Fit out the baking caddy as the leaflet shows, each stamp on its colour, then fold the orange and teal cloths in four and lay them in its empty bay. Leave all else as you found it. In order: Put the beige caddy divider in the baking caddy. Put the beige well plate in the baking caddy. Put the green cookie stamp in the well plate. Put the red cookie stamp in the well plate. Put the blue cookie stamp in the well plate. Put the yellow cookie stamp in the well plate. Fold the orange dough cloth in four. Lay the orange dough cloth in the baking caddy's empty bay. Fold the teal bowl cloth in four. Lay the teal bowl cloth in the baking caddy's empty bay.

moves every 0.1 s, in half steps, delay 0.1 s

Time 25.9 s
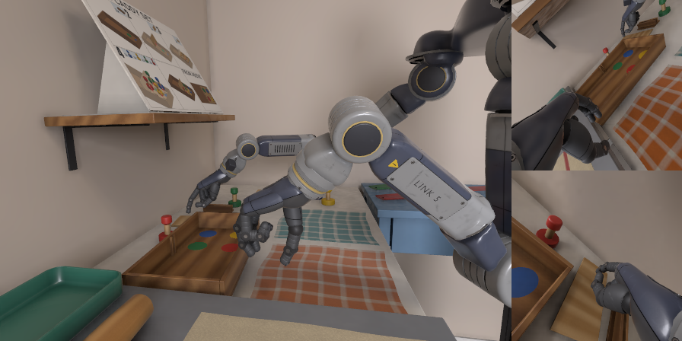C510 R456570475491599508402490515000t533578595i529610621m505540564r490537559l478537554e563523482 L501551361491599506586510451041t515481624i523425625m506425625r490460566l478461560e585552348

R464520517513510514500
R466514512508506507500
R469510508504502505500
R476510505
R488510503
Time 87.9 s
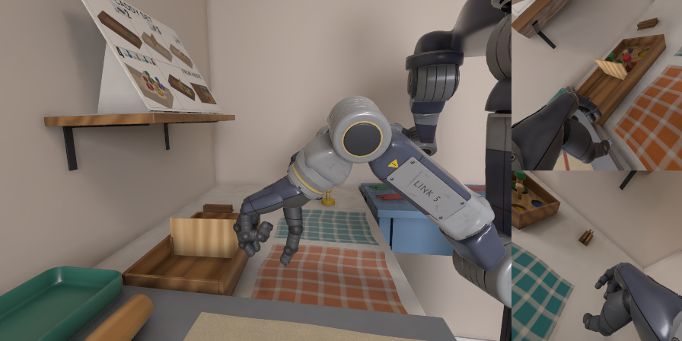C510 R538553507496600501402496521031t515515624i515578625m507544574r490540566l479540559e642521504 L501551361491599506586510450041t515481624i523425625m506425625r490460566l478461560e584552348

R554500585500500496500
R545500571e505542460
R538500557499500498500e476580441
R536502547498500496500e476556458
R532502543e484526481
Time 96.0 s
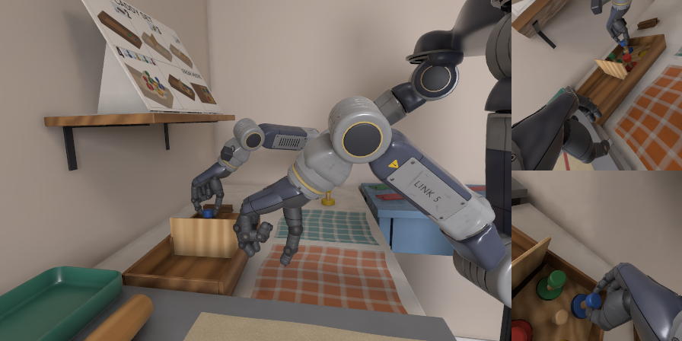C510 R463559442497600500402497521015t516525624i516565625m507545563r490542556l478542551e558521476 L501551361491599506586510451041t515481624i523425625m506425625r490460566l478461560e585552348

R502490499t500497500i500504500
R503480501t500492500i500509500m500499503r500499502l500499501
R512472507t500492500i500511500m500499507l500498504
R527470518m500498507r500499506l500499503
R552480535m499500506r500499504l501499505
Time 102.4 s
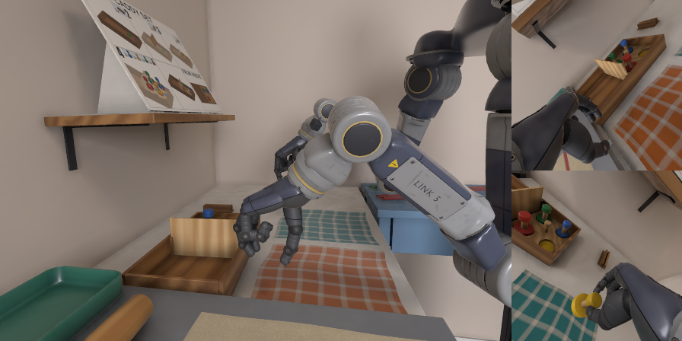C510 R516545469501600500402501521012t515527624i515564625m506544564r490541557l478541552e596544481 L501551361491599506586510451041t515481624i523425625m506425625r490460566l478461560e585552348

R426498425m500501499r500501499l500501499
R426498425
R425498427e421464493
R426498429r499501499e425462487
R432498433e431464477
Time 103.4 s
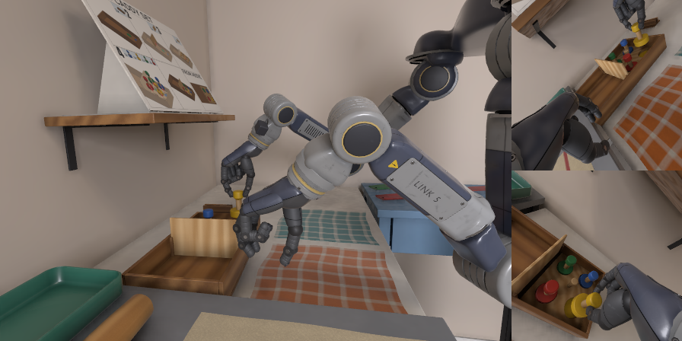C510 R484545438501600500402500521012t515527624i515564625m506545562r489543556l478542551e565529475 L501551361491599506586510451041t515481624i523425625m506425625r490460566l478461560e585552348

R503500501
hold
hold
R503500501
hold
hold
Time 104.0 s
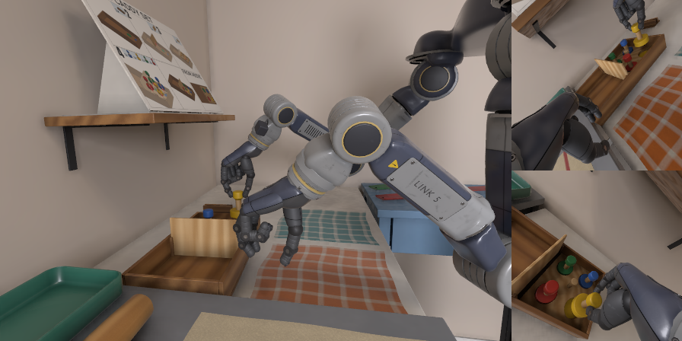C510 R484546438500600500402500521012t515527624i515564625m506545562r489543556l478542551e566530475 L501551361491599506586510451041t515481624i523425625m506425625r490460566l478461560e585552348

hold
R501510502
R501524502499500503500
R501538502
R501546502
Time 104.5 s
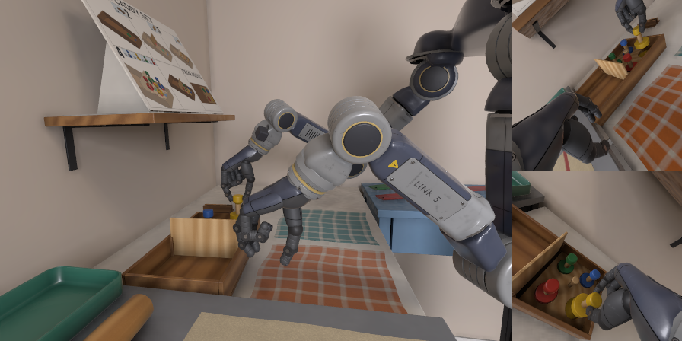C510 R484551438499600500402499521012t515527624i515564625m506545562r489543556l478542551e568532475 L501551361491599506586510450041t515481624i523425625m506425625r490460566l478461560e585552348

R503542501
R504530498
R502520499
R500514500
hold
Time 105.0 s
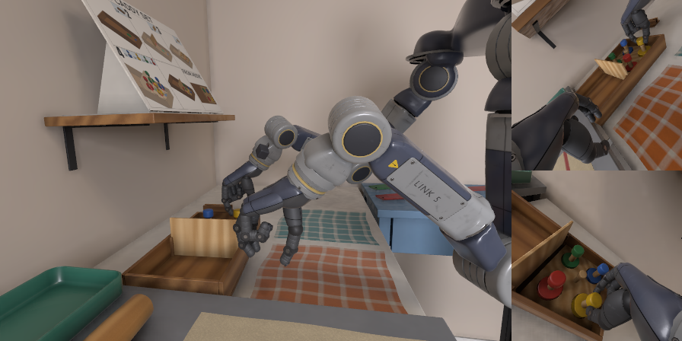C510 R484559438499600500402499521012t515527624i515564625m506545562r489543556l478542551e572535474 L501551361491599506586510451041t515481624i523425625m506425625r490460566l478461560e585552348

hold
Rt501508498i501493498
Rt500503500i500498500
R503498501t500499500i500501500
Rt500498500i500502500
R502494499t500497500i500503500
R504484498t500496500i500504500
R506468499t500492500i500509500m500499505r500500503l501498502e488488508
R511456499500498500500m500499506r500499504l501498505e487486511
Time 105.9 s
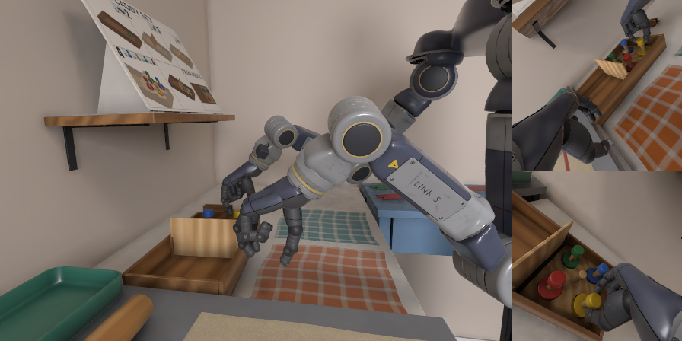C510 R484557438499600500402499521019t515523624i515569625m506545562r489543556l478542551e570534475 L501551361491599506586510450041t515481624i523425625m506425625r490460566l478461560e585552348

R525448497500494500500m500500506r500498507l500499504e491488509
R534446492500494500500i500502500m500500506r500500504l500499503
R531456494502494499500m500500506r500500503l500500502
R522470496r500500502
R513484498500498500500r500500502l501500502
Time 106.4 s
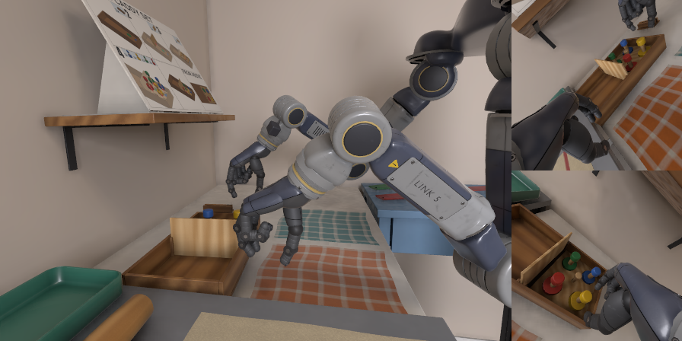C510 R490544437499600500401499516028t515517624i515576625m506544573r490541563l478539557e569532476 L501551361491599506586510450041t515481624i523425625m506425625r490460566l478461560e585552348

Rr500500502
Rl501500502
Rr500499501
Ri500501500l500500501
Rt500497501i501505501m500500504
Rt500488502i503514502m499505523
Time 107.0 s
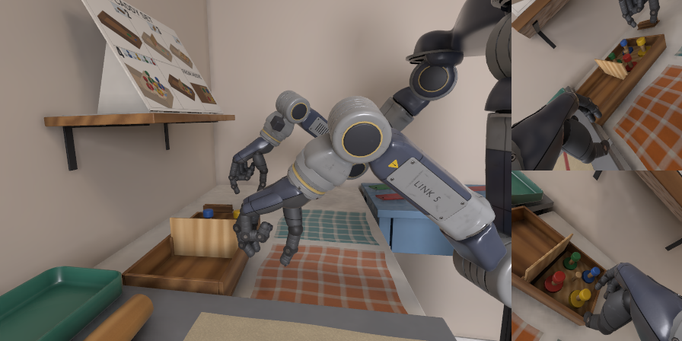C510 R491543437499600500401499516029t515516624i515578625m506544575r490540565l478539559e569532476 L501551361491599506586510450041t515481624i523425625m506425625r490460566l478461560e585552348

Rt500478501i504519501m498528544
Rt500476498i506522498m498551544r500500501
Rt500483497i506516497m499554526
Rm503536507
Rm502517500
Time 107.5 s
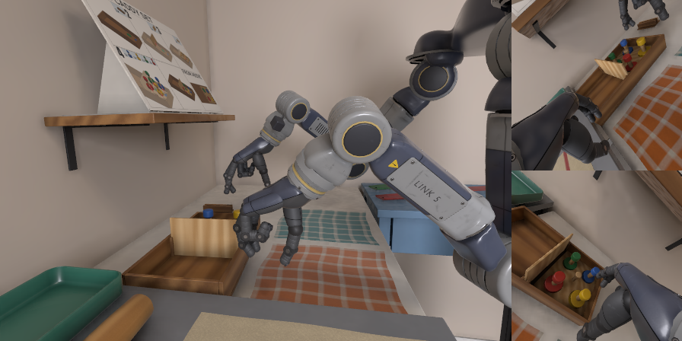C510 R491543437499600500401499516096t515489623i523605624m505600626r490540566l478539559e569532476 L501551361491599506586510451041t515481624i523425625m506425625r490460566l478461560e585552348

hold
B499500500
B490500501
B475500501
B462500502
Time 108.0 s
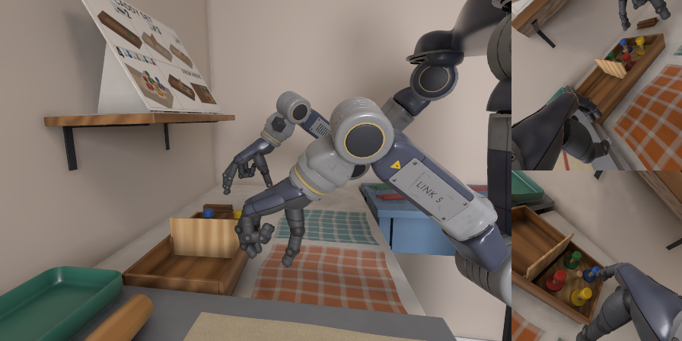C510 R494544436500600500401500516096t515488623i523606624m506606626r490540566l478539559e574532475 L505551360492600505586510451041t515481624i523425625m506425625r490460566l478461560e590552347

B458499502
B463499502
B477500501
hold
hold
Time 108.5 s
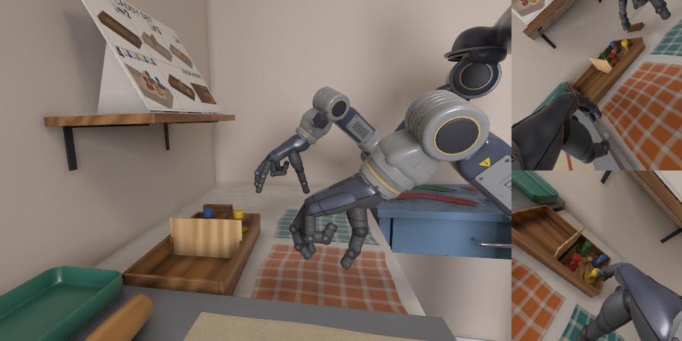C510 R512542431498600500401498515096t515488623i523606624m506606626r490540566l478539559e589532472 L523550355490599506587511451041t515481624i523425625m506425625r490460566l478461560e605552344

hold
hold
hold
hold
hold
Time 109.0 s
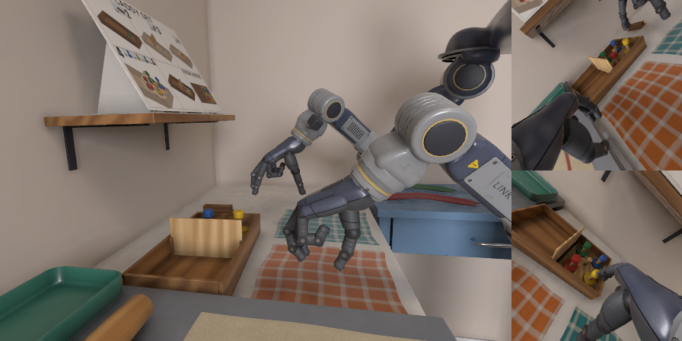C510 R511543432499600500401499515096t515488623i523606624m506606626r490540566l478539559e588532472 L522550356491599506587511451041t515481624i523425625m506425625r490460566l478461560e605552344

hold
hold
hold
R515506490t500507501i500489501m500492499 L504510509499498498500
R530514479500498500500t500511501i500484501m500488499 L504526518498494496500
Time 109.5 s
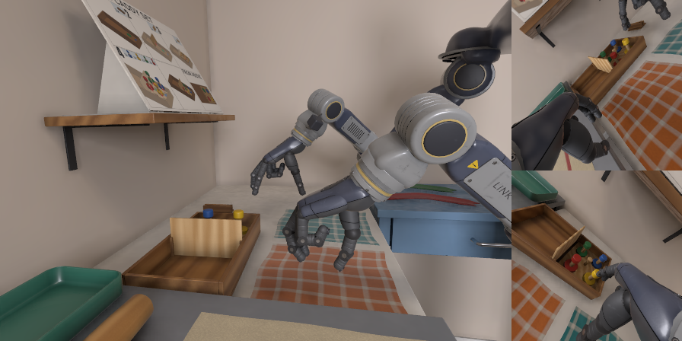C510 R511544431499600500401499515096t515489623i523603625m506605625r490540566l478539559e589533472 L521552357492600505587510452041t515481624i523425625m506425625r490460566l478461560e605552344

R548520466500496500500t500515501i500486501m500488500 L502542528495490494500
R563524452501494502500t500513500i500488500m500487500 L500552533494488492500
R570526447500494500500t500513500i500488500m500487500 L501546524497490493500
R567532450500494500500t500513500i500489500m500488500 L503532512497494495500
R553550459500494500500t500512500i500495500m500488500e548530488 L503514505
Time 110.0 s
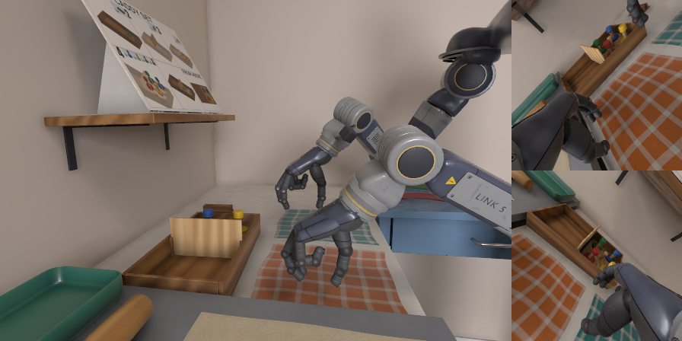C510 R527551419498600500401498510056t515511624i523580625m506583625r490540566l478539559e598541467 L521563363498600501591502459041t515481624i523425625m506425625r490460566l478461560e611552343

R541564469500494500500t500504500i500495500m500495500e555530489
R528558480t500502500m500496500e550524489
R518540487500498500500t500499500i500499500m501500500e536516492
R510520493t501510499i500496499m500495499r500500499l501500499e518508496
Rt500502500i500499500m500498500r501500500l501500500e504502500 L502500499
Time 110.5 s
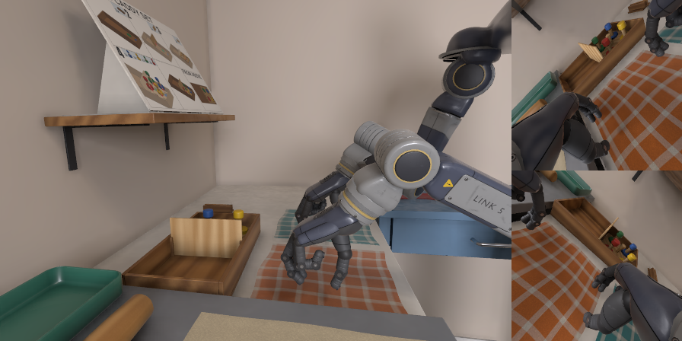C510 R534564413498600500400498507043t515518624i523575625m506576625r490540566l479539559e609546464 L521564363498600501591502459041t515481624i523425625m506425625r490460566l478461560e611552343

Rt501510498i500494499m500495499r500500499l500500499
Rt500497501i500501501m500501501r500500501l500500501
hold
Rt499495501i500503500
R503498501
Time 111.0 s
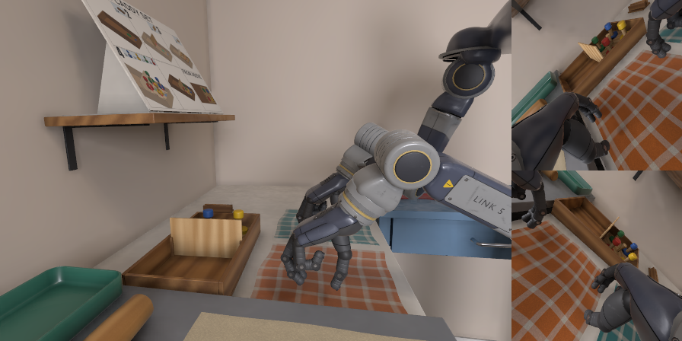C510 R534564413498600500400498507041t515519625i523575625m506575625r490540567l479539560e609546464 L521564363498600501591502459041t515481624i523425625m506425625r490460566l478461560e611552343

Rr500500499 L503498501
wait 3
R504516498 L505518497
R505534497 L507536497
R505540497 L507540497
R505536496 L505534497
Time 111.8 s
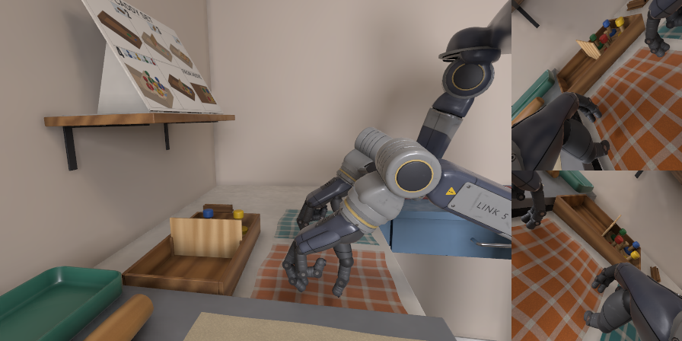C510 R534569413499600500400499507041t515519625i523575625m506575625r490540566l479539560e614548463 L522569362498600501591502459041t515481624i523425625m506425625r490460566l478461560e615552343

R503524496 L504524500
R502514495 L504514503
R500506496 L503506505
R500502496 L503506507
Rt502500500
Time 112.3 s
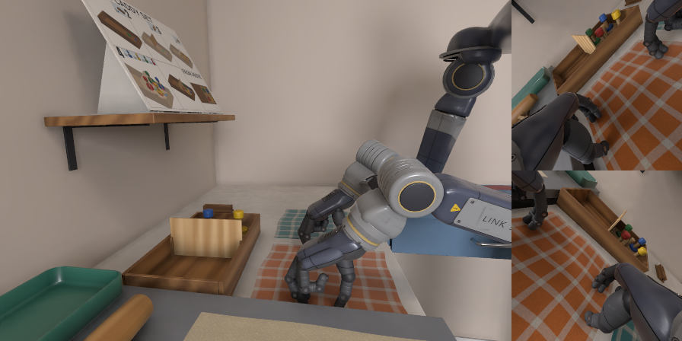C510 R535573412498600500400498507041t514519624i523575625m506575625r490540566l479539560e615548462 L523573363498600501591502459041t513482624i523425625m506425625r490460566l478461560e617552343

R501502497
Lt503499501
Lt504499501
Rt502504500i500497500m500496500 Lt503495500i500504500m500504500
Rt501505500i500496500m500495500 Lt503494500
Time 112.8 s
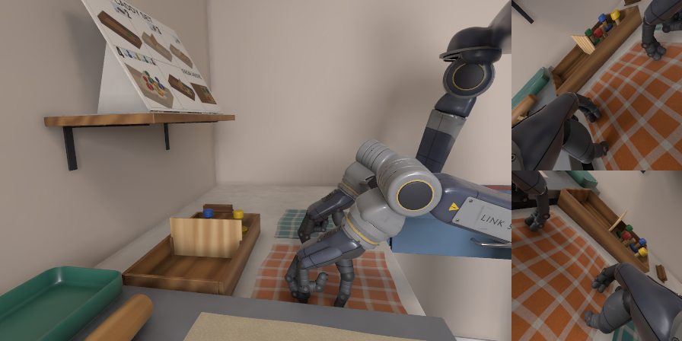C510 R535573411498600500400498507040t514519624i523574625m506574625r490540566l479539560e615548462 L523573363498600500591502459041t513482624i523426625m506426625r490460566l478461560e617552343

Rm500495500 Lt502495500i500505500m500504500
Rt501504500i500496500m500495500 Lt502495500i500505500m500504500
Rt501504500i500496500m500495500 Lt502495500i500505500m500504500
Rt501504500i500496500m500495500 Li500505500m500504500
Rt500505500i500496500m500495500 Lt502495500i500505500m500504500
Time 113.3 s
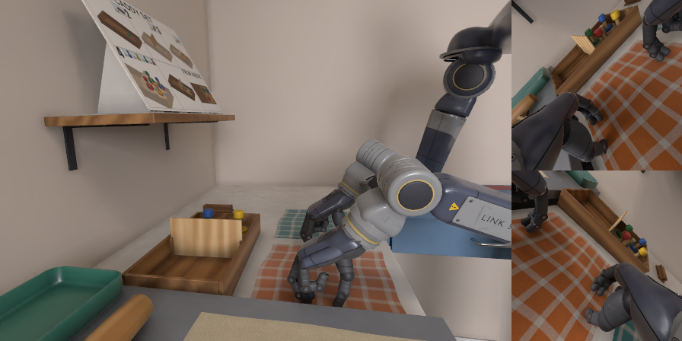C510 R535573411499600500400499507029t515523624i523568625m506566625r490540566l479539560e615548462 L523573363499600501591501459031t513478624i523433625m506432625r490460566l478461560e617552343

Rt500505500i500496500m500495500 Lt502494500i500505500m500504500
Rt500505500i500496500m500495500 Li500505500m500504500
Rt500505500i500496500m500495500 Lt501494500i500505500m500504500
Rt500505500i500496500m500495500 Lt501494500i500505500m501504500
Rt500505500i500496500m500495500 Lt501493500i500505500m501504500
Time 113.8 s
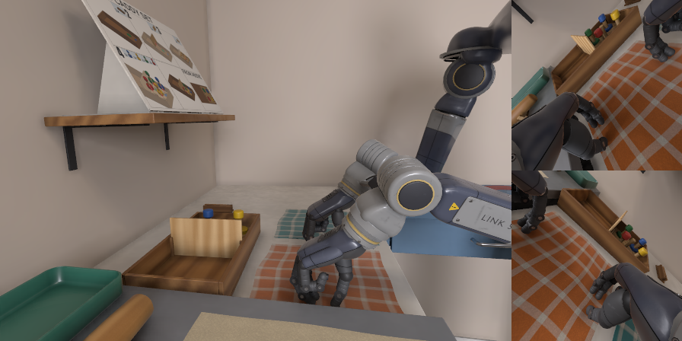C510 R535573411498600500400498507015t515529625i523562625m506558626r490540566l479539560e615548462 L523573363499600501591502459018t514474625i524442625m506439625r490460566l478461560e617552343

Rt500506500i500496500m500495500 Lt501493500i500505500m500505500
Rt501506500i500496500m500494500 L500506500t501493499i500505500m500505500
Rt501506500i500496501m500494500 Lt501492499i500506500m500505500
Rt501506499i500496500m500494499 Lt501493499i500506499m500505500
Rt500507500i500494500 Lt501494500i500506499m500505500
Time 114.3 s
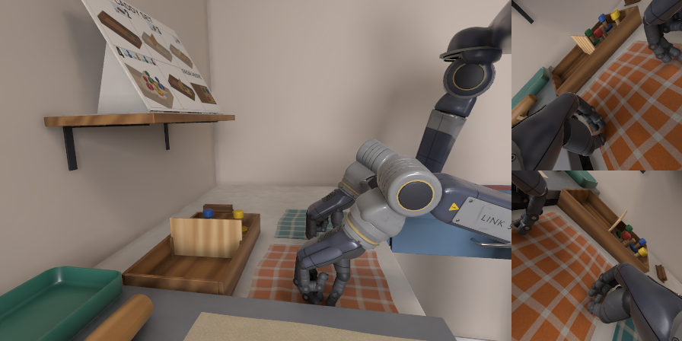C510 R535573411498600500400498507003t515535625i523556626m506551626r490540566l479539560e615548462 L523573363498600501591502459005t514467624i524449626m507445625r490460566l478461560e617552343

Ri500493499m500496499 Lt501494500m500505500
Lt501493500m500506500
Rm500498499 Lt501492500
Rt501511496i499497499m499494497r500500499l500500499 Lt501492499
Rt501518494i498494498m499491496r500500497l500500497 Lt501490498
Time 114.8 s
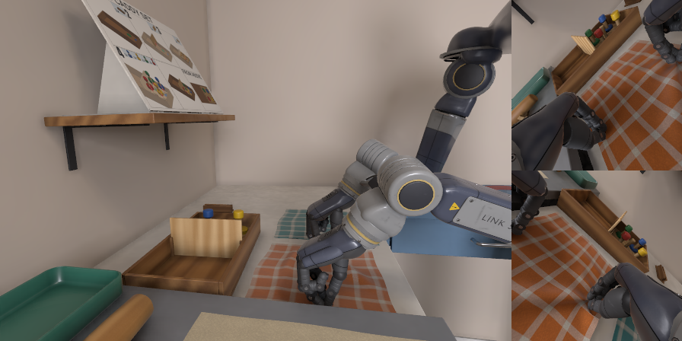C510 R535573411498600500400498507000t515538626i524549625m507550626r490540566l479539560e615548462 L523573363498600501591502459000t514463626i523454624m507452626r490460566l478461560e617552343

Rt502521492i498493497m499489494l501500497 Li500501500m499503499
Rr500500497 Lt502486495i499504498m499505497r500500498l500500499
Ri498492497r500500497l501501497 Lt503481493i497507497m499508495r500500497l501500497
Lt503480492i497508497m499508495
R502500499r500500497l500500498 L502504499r500500497l501499497
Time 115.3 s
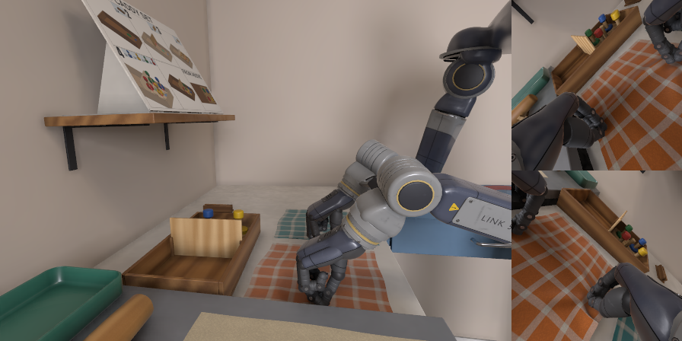C510 R534573411498600500400498507000t517543624i524550626m508546625r490540561l479540555e615548462 L523573363498600501591502459000t515459625i524453625m507454625r490460563l479461557e617552343

R502494499r500501497l500500498 L503496501r500500497
R502482499t500518493l500500498 L503486501l500500498
R503470501r500501498l500501498 L500470500r500500497l500500498
R503462501i497491496r500501498l500501498 L502462499l500500498
R502468499 L502466499r500499497l500499498
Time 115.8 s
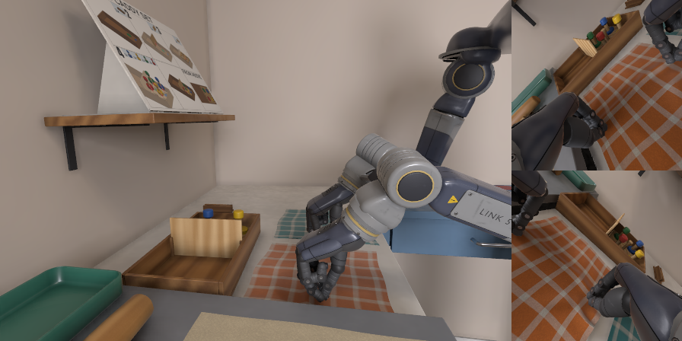C510 R534568411498600500400498507000t517544624i525550626m507546625r490541557l478541552e612547463 L523568363498600501591502459000t515458625i525455624m506454625r490460559l479460554e615552343

R502476499t498500500i499501500m499504500r499501500l500500501 L502476499t500499500i499497501m500498501l500499498
Ri499501500r500500504l501499504 Li499495502m500496501r500499501l500500501
R501496502t498502500i499499500m499502500r500499506l501499505 L503496501m500496500r500500504l501501504
Rt499506498i499496499m499499499r500499503l501499503 Lr500500506l501501505
Rt499503499i499497499m500499500r500500501l500500501 Lt500497499i499500500m500500499
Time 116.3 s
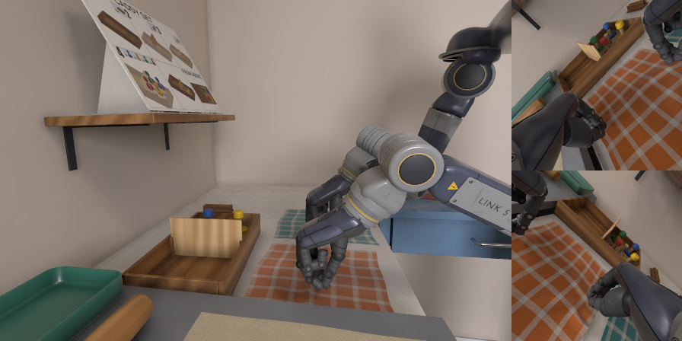C510 R534565411498600500400498507000t516544625i525552626m506550625r490541562l479540556e609547463 L523565363498600501591502459000t515459625i524450626m506450625r490459562l479460556e613552343

Rt499501499i499498499m500500499r500500501l500500501 Lt500497499l500500502
Rr500500502l500500502 Lt500497499
Rr500499503 Lt500497499i500501499
Rt500503499
Rr500500501
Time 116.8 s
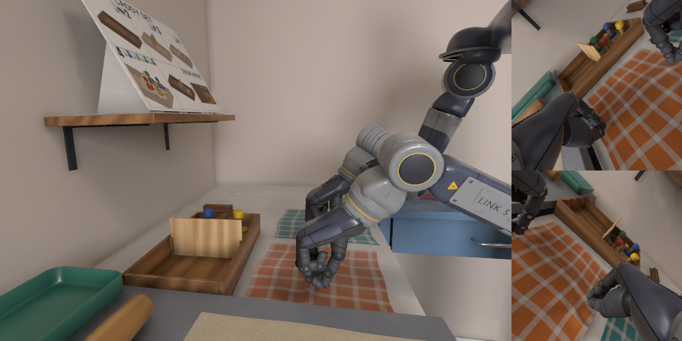C510 R534565411498600500400498507000t515542625i524549625m506550624r490540564l479540558e609547463 L523565363498600501591502459000t515459625i523451625m506450625r490459564l479460558e613552343

Rr500500499
Rl500500499
Rr500500499
hold
Rt499503499
Li501498500
Rt499503498
Ri501501500 Lt500497499
Rm500499500
Rt500504498r500501499l500500499 Lt500498499
Ri500501500r500501498
Rl501500498
Rt499504499r500500498 Lt500497499
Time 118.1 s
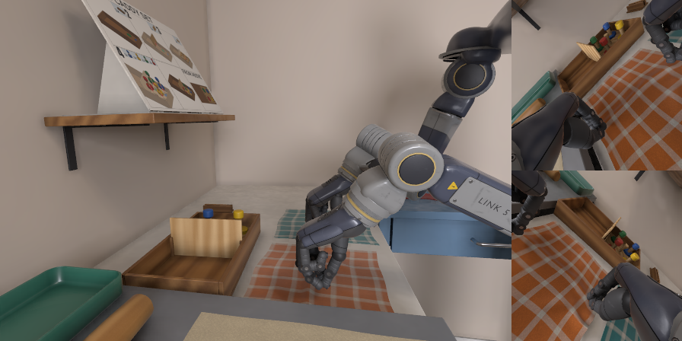C510 R534565411498600500400498507000t515541624i524549625m506549624r490541561l479540555e609547463 L523565363498600501591502459000t515459625i524452625m506451625r490459564l479460558e613552343

hold
hold
Ll500500499
Ri501502500
Ri501502500
hold
hold
Rt499503498
Rm499501500
Li501497500
Rt499504499
hold
hold
Rm501500500
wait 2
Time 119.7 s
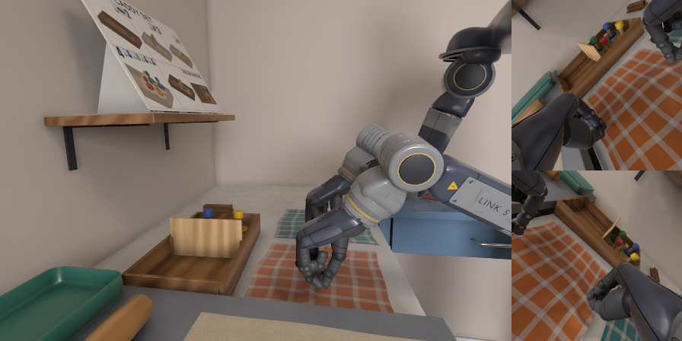C510 R534565411498600500400498507000t514542624i524549625m506550624r490541561l479540555e609547463 L523565363498600501591502459000t515459625i524452625m506451625r490459564l478460557e613552343

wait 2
Lt499498498
hold
Lt499497499m500501500r500500499
Lt499496499i501498500r500500498l500500499
Rt500502499i501504501m500501501 Lt499497499i501496501m500499500
Rt499492500i502512502m500510502r500500502l500500501 L500500500t499507500i502488502m501490501r500500501l501500501
R501502502t499479501i502522503m500522502r500499503l500499502 L498502501t499520500i502478502m500483501l500500502
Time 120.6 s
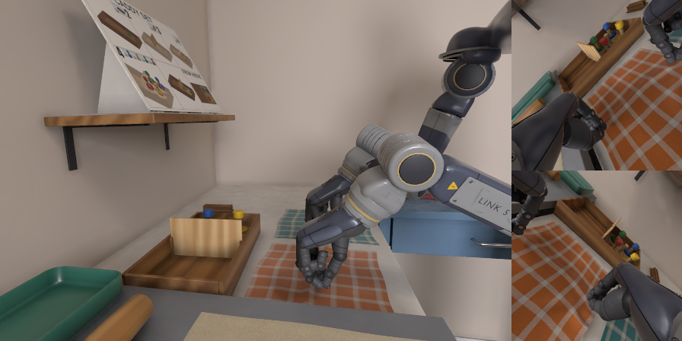C510 R534565411498600500400498507000t515541624i524549625m506550625r490541561l479540555e609547463 L523565363498600501591502459000t514459624i524451625m506450624r490459562l478460556e613552343

R498504505t500474500i501527500m500525500r500498503l500499503e499498507 L496502502t499525500i501473500m500480500r500501503l501501503
R498504505i500521500r500499503 L496502502t500519500i500480499m500481500r500500502l500500502
R498502505t501491500i499513498l500500502 L496504500t501509500i499489498r500500502l500500501
R498504505i499505498 L496504500t501502500
R498504505r499501501 L496502500
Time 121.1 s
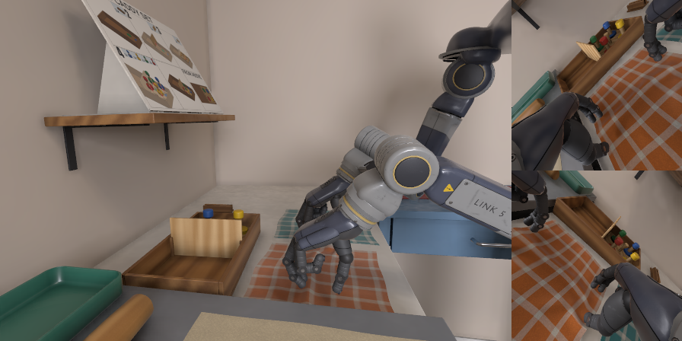C510 R533566413498600500400498507047t514515624i525578627m506577625r491539565l479539559e610546464 L522566364498600501591502459046t514484624i525423626m507424625r490459566l479461559e612552343

R498504505t500501500l500500501 L495502503
R498504505 L495504503
R498502505i500499500 L496504502t501499500i499500500
R500502504t500501500
L500500500
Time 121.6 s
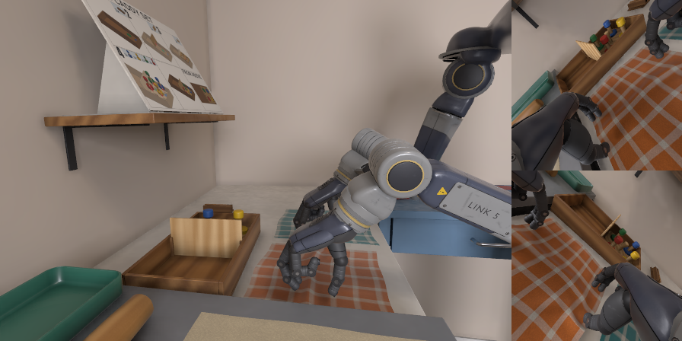C510 R532567414498600500400498507047t515516624i524577626m506577625r490540566l478539560e611547464 L520567364498600501591502459046t515484624i524423625m507423625r490459566l478461559e611552343

hold
hold
R500516500499500498500 L502516499499500498500
R500532500 L503532501498500496500
R502530499499500498500 L504530503
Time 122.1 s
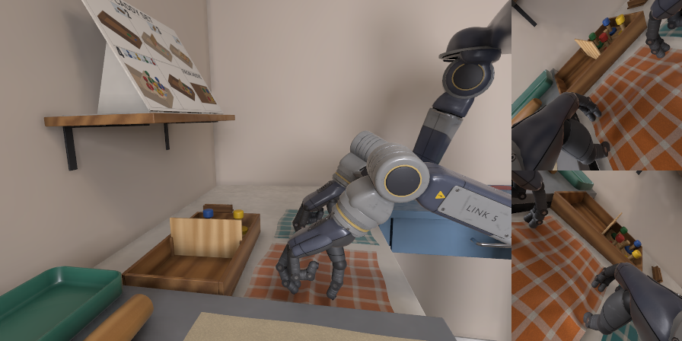C510 R532571414500600500400500507046t515516624i524577626m506577625r490540566l478539560e612547464 L520571364500600500591500459045t515483624i523423625m507423625r490459566l478461559e612552343

R501520497 L502520504
R502510495 L503510505
R501502493 L503504507
hold
Ri499500500
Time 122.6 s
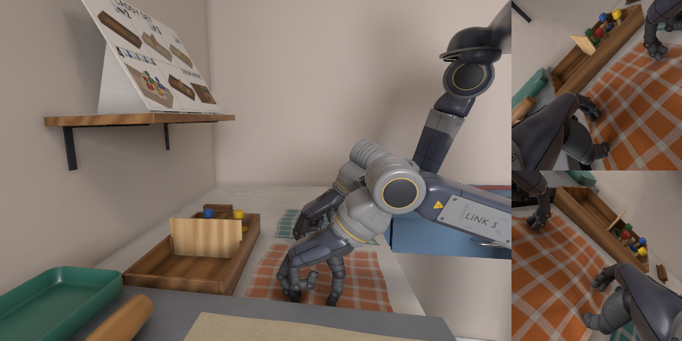C510 R532573413500600500400500507045t514516624i524577625m506577625r490540566l478539560e613548463 L520573365500600500591500459045t514484624i523423625m507424625r490459566l478461559e613552343

Rt501501500
Rm501500500 Lt501499501m500499501
Rt501504500i500496500m500496500 Lt501496500i500504500m500503500
Rt501505500i500495500m500495500 Lt501495500m500505500
Ri500495500 Lt501495500i500505500
Rt500504500i500495500m500495500 Lt500495500i500504500m500505500
Rt500504500i500495500m500495500 Li500504500m500504500
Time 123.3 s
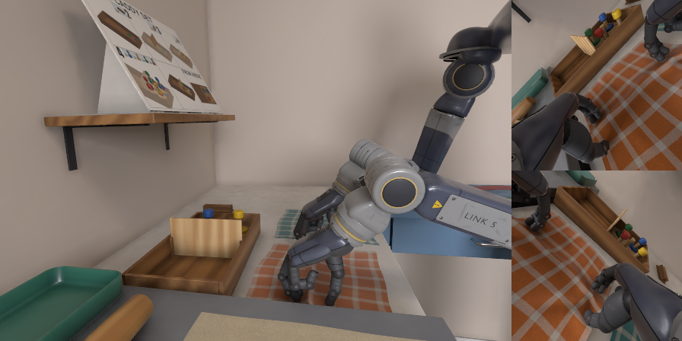C510 R532573413500600500400500507036t515520624i523571626m506572625r490540566l478539560e613548463 L520573365500600500591500459037t514480624i523428625m506429625r490459566l478461559e613552343

Rt500504500i500495500 Lt501495500i500504500m500504500
Rt500504500i500495500m500495500 Lt501495500i500504500m500505500
Rt500504500i500495500m500495500 Lt501495500i500504500
Rt500504500i500494500 L503504501t501495500i500504500m500505500
Rt500505500i500494500m500495500 Lt500494500i500504500m500505500
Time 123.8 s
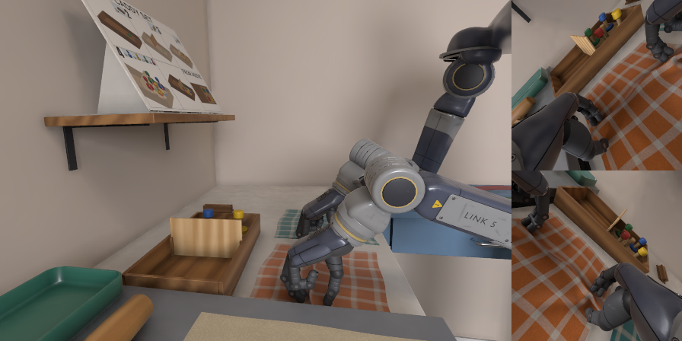C510 R532573413500600500400500507024t515525624i523564626m506564625r490540566l478539560e613548463 L520573365500600500591500459027t515477625i523434625m506436625r490460566l478461559e613552343

Rt500505500i500494500m500495500 Lt500494500i500505500m500505500
Rt500505500i500494500m500495500 Lt500494500i500505500m500505500
Rt500505500i500494500m500495500 Lt501493500i500505500m500505500
Rt500505500i500494500m500495500 Lt501493500i500505500m500505500
Rt500506500i500493499m500495500 Lt501493499i500505500m500505500
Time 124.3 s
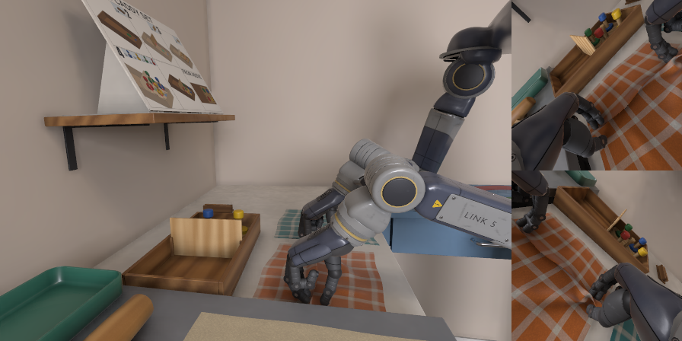C510 R532573413500600500400500507009t515531625i524555626m506556625r490540566l478539560e613548463 L520573365500600500591500459013t514470625i523441625m507444625r490460566l478461559e613552343

Rt500506500i500493499m500495500 Lt501492499i500505500m500505500
Rt500506500i500494499m500495500 Lt501493500i500505500m500505500
Rt500507500m500495500 Lt500495500i500505500m500505500
Rm500494500 Lt500494500i500506500m500506500
Rt501508498i499496499m500496499 Lt500497499i500506499
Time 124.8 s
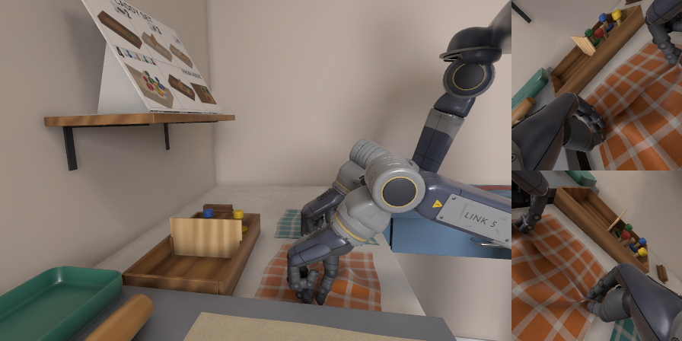C510 R532573413500600500400500507000t515535626i525550626m506551627r490540566l478539560e612547463 L520573365499600500591501459001t515465626i524448626m507449626r490459566l478461559e613552343

Rt501516495i497492497m499493496r500500498l501501498 Lt500491498i499504499m499504498
Rt502523492i496489496m499490494r500500497 Lt501483495i498506498m499508496r500500498l500500498
Rt502524491l501501497 Lt502477492i497508497m498510494r500500497l501500497
Rr500500497 Lt502477492m498511494
R502502499r500500497l501500498 L504506498r500500497l501499497
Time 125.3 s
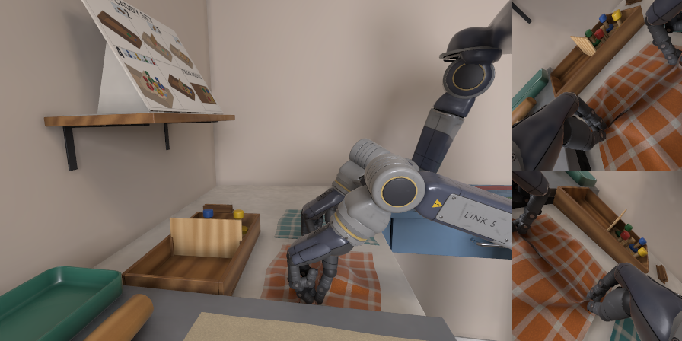C510 R532573413500600500400500507000t515535626i525549625m508550626r490540563l479540557e612548463 L520573365499600500591501459000t515463625i523451625m505451626r490460564l479461557e613552343

R502496499l500500498 L504498498i498509496r500500497
R502486499r500500497l500500498 L504488498l500500498
R500470500l500500498 L502474499r500500497l500500498
R502462499r500501497l500501498 L502462499l500500498
R503466501l500501498 L503466501r500499497l500499498
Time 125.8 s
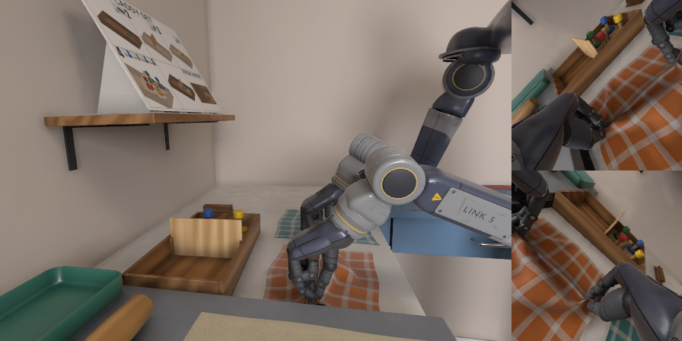C510 R532568413500600500400500507000t515535626i525549625m508550626r490540559l478540553e609546464 L520568365500600500591500459000t515462625i525450625m503453625r491460559l479460553e610552343

R503476501r500501498l500501498 L503476501l500499498
R502488499r500501498 L503486501r499499498
R502496499l500501499 Lr499499498l500499499
Rr500501499 Ll500499499
Rr500502499 Lr500499499
R503498501 L502498499r500499499
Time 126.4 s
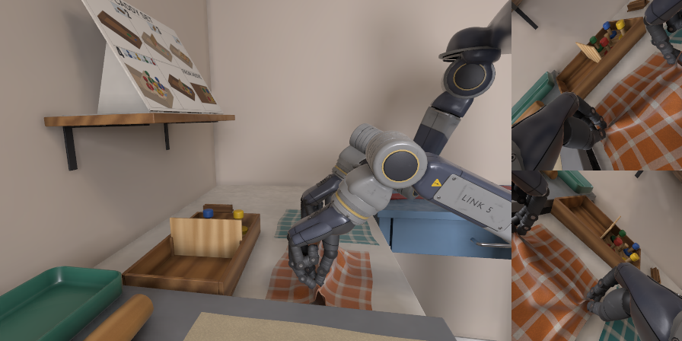C510 R532565413500600500400500507000t515535626i525549625m508550626r490542556l478542551e607546464 L520565365500600500591500459000t515462625i525450625m503453625r490458556l478458551e609552344

R508486498 L506486499
R514468498e483492506 L514468498
R522446496e470488508 L524446495
R530430492e461484503 L531430494
R535426490 L534426492
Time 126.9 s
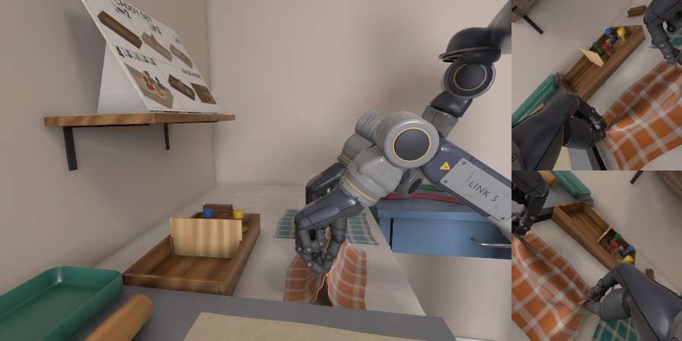C510 R537554412500600500400500507000t515535626i525549625m508550626r490543556l478542551e602543465 L525554364500600500591500459000t515462625i525450625m503453625r490457556l478458551e605552344

R538428491 L536428492
R536436492 L536436492
R533448491 L534448492
R520476495501500502500 L520474495501500502500
R504504500502500504500 L504502498502500504500
